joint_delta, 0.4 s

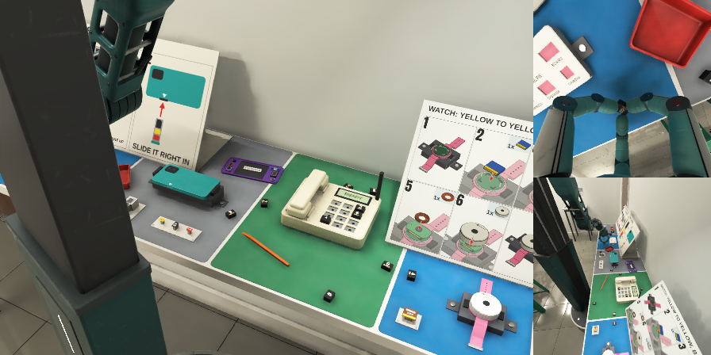R joints -102 21 56 -38 -58 -110, 41 449 30, 0 0 -100, -68 -74 0, 16, tips 0 -15 136, 14 8 137, -15 9 137. Torso joints 841. Base. Camera -268 -554 734, 55 57 -61, 72 -69 0

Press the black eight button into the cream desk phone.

R563363837522284449485t500504497i491495493m509495493 B500500500
